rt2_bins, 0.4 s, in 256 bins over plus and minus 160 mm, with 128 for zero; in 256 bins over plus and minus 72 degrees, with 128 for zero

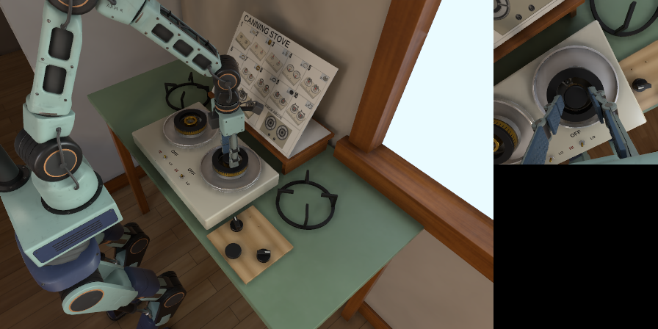R 444 -117 125, 1 0 -100, -28 -96 0, 51. Base. Camera 28 -707 895, 42 51 -75, 78 -62 1

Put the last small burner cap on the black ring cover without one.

0 121 120 146 128 128 126 151 128 128 128
